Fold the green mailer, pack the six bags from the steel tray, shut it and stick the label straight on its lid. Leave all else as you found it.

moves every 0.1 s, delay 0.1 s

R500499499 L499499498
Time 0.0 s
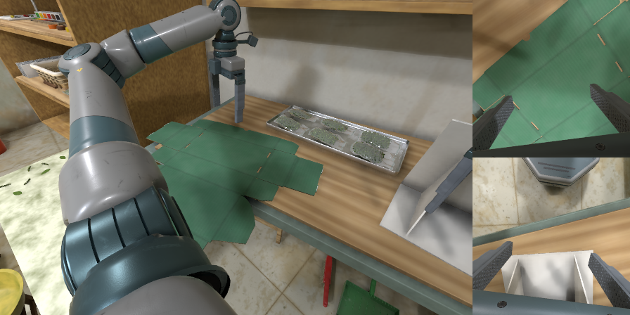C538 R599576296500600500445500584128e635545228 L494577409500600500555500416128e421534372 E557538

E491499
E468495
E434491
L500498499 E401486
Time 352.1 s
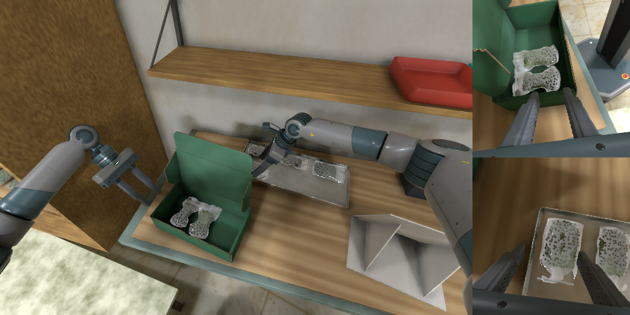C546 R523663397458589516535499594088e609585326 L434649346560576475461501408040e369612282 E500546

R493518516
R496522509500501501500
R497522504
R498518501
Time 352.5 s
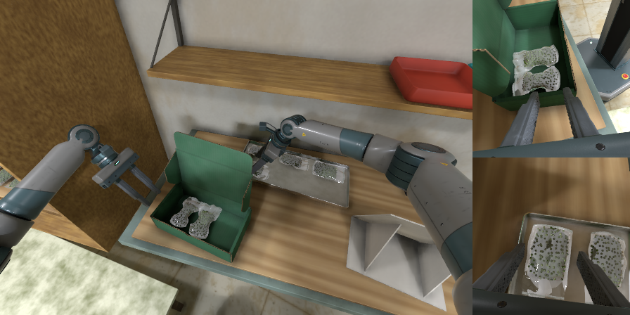C546 R521669402457588517537500593088e603589327 L434649346560576475461501408040e369612282 E500546

R498513500
hold
hold
hold
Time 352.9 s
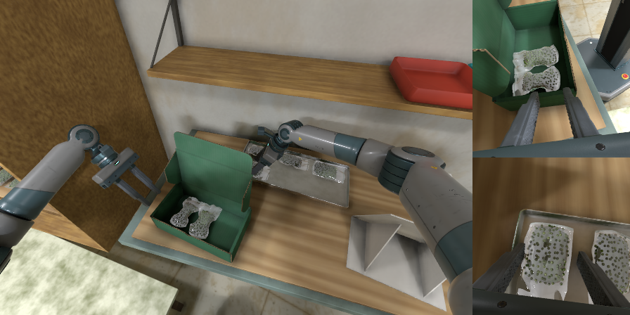C546 R520673403457588517537500593088e601591327 L434649346560576475461501408040e369612282 E500546

R501500498501500500497
hold
R501499499500500500497
R501499499
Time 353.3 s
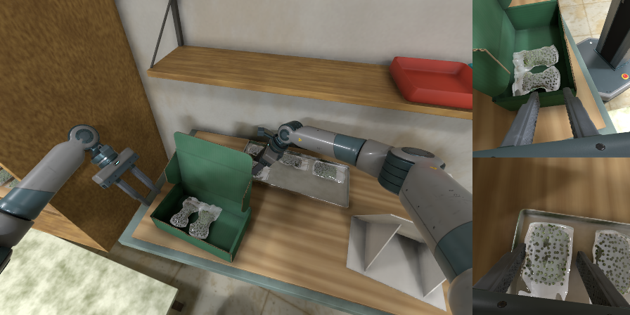C546 R520673403457588518537499593082e602591327 L434649346560576475461501408040e369612282 E500546

R501499499500500500497
hold
R501499499500500500497
hold
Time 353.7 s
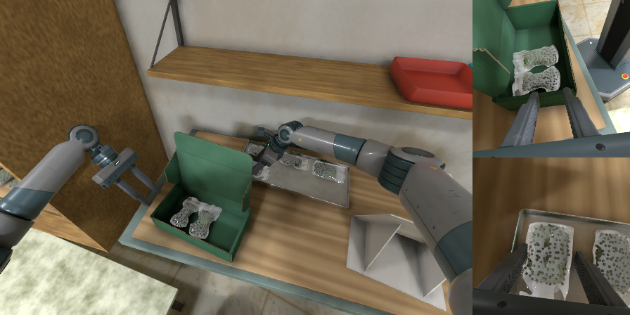C546 R520673403457588517537500593076e602591327 L434649346560576475461501408040e369612282 E500546

R500499499500500500497
R500499499
R500499499501500500497
hold
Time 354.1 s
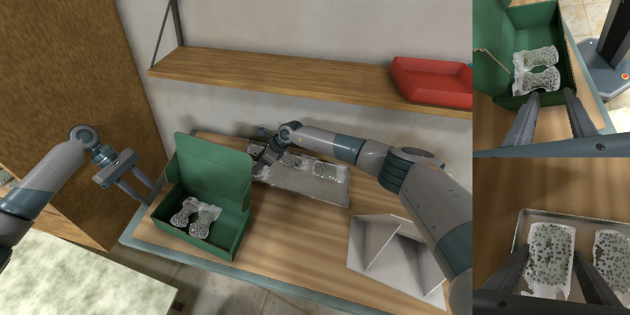C546 R520673403457588517537500593070e602591327 L434649346560576475461501408040e369612282 E500546

R501499499500500500497
R501499499500500500500
R501499499500500500497
hold
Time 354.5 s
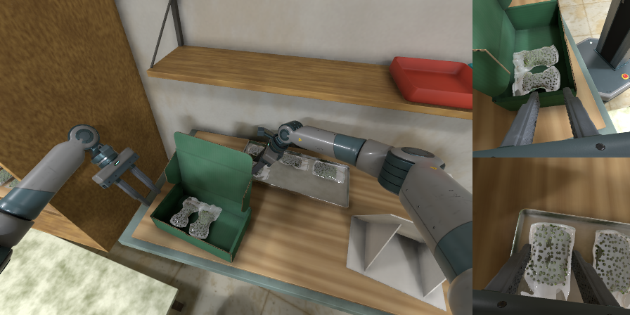C546 R520673403457588517537500593067e602591327 L434649346560576475461501408040e369612282 E500546

R501499499500500500497
hold
R501499499500500500497
hold
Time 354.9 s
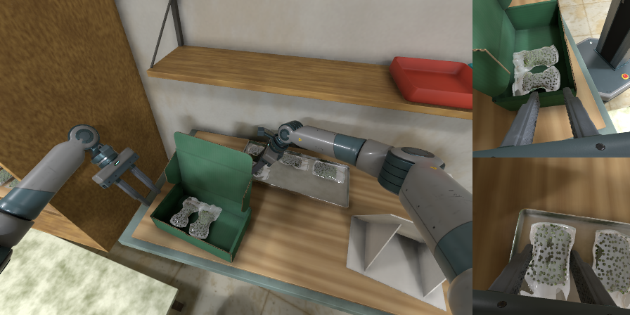C546 R520673403457588517537500593059e601591327 L434649346560576475461501408040e369612282 E500546

R500499499501500500497
hold
R500499499500500500497
hold
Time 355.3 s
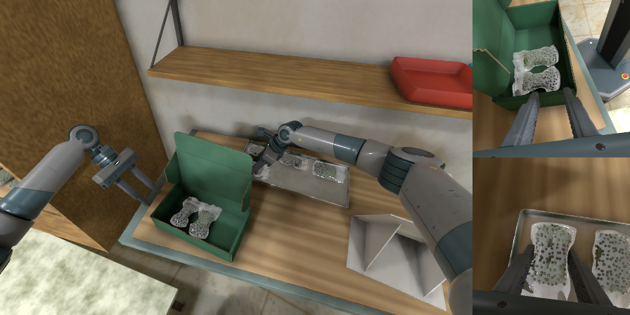C546 R520673403457588518537499593054e602591327 L434649346560576475461501408040e369612282 E500546

R501499499500500500497
hold
R501499499501500500497
hold
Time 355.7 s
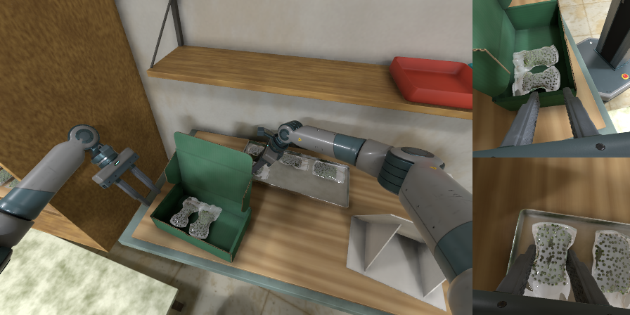C546 R520673403457588517537500593051e601591327 L434649346560576475461501408040e369612282 E500546

R501499499500500500497
hold
R501499499500500500497
hold
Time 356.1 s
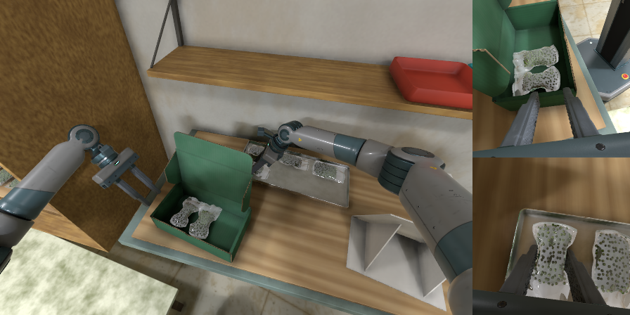C546 R520673403457588517537500593043e602591327 L434649346560576475461501408040e369612282 E500546

R500499499500500500497
hold
R500499499500500500497
hold
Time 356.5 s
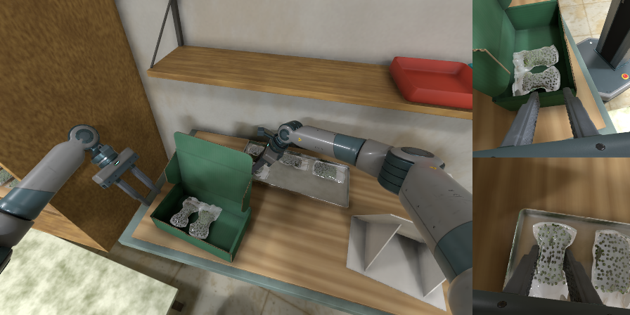C546 R520673403457589517537500593041e601591327 L434649346560576475461501408040e369612282 E500546

R501499499500500500497
hold
R501499499500500500497
hold
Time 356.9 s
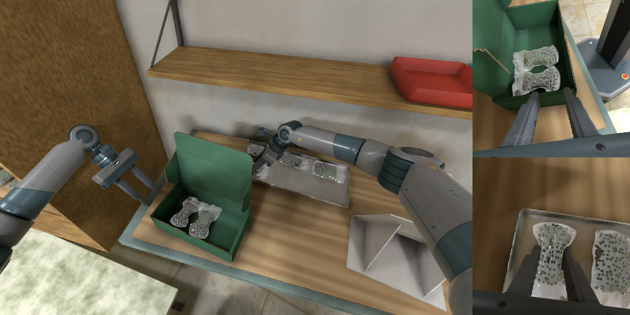C546 R520673403457589517537500593034e601591327 L434649346560576475461501408040e369612282 E500546

R500499499501500500497
hold
R501499498500500500497
hold
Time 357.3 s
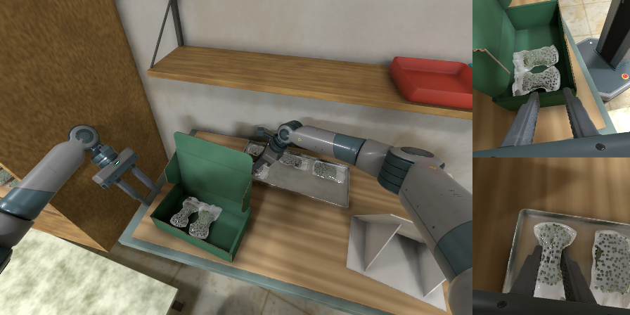C546 R520673403457588518537499593031e601591327 L434649346560576475461501408040e369612282 E500546

R501499499500500500497
hold
hold
hold
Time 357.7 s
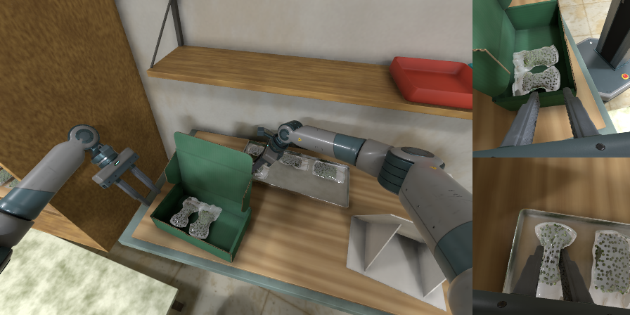C546 R520673403457589517537500593027e601591327 L434649346560576475461501408040e369612282 E500546

hold
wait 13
R501495497
R501489496
R502478493
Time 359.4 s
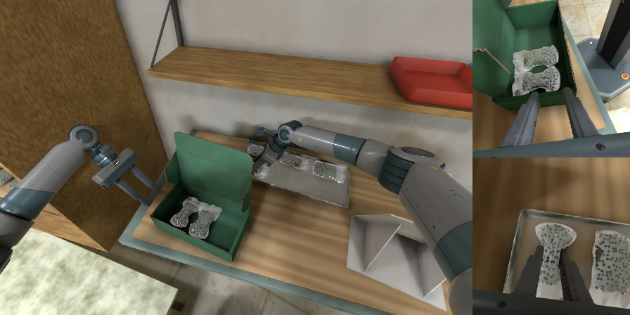C546 R520672402457589517537500593027e602590327 L434649346560576475461501408040e369612282 E500546

R504470489
R509469479500498498500
R514475470501497497500
R520482462501495496500
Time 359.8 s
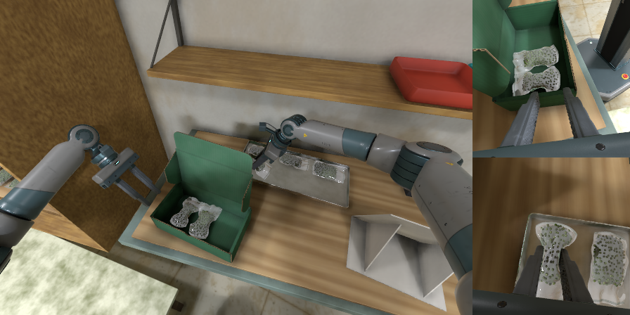C546 R522664398458589517536499593027e607586326 L434649346560576475461501408040e369612282 E500546

R523485458501494495500e533484487
R525487453500493494500
R526487450500493494500
R527487446501492493500
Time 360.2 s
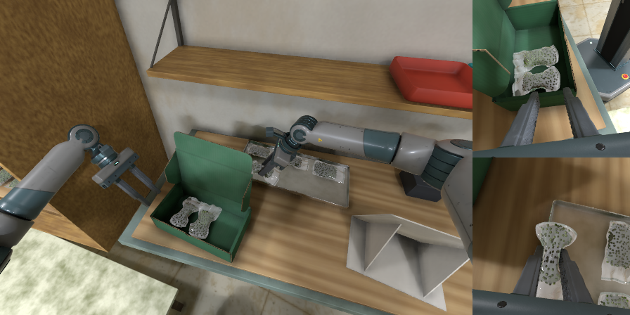C546 R529659385462591516530495595027e618581322 L434649346560576475461501408040e369612282 E500546

R527487442501490492500
R522486440501488491500
R516485439500485491500
R508485438500482490500e511483495
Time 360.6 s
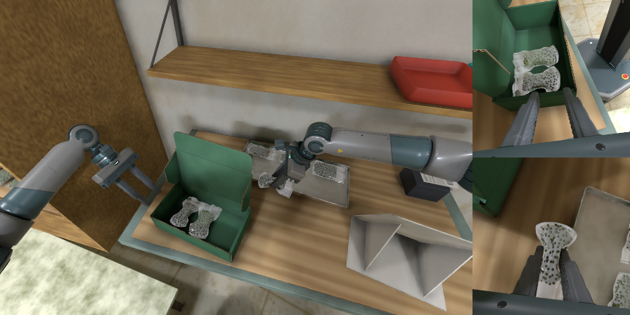C546 R537654364470594514516490598027e631575314 L434648346560576475461501408040e368612283 E500546

R501485438500480489500
R494484439500479489500
R490484440499478489500
R488485442499478489500
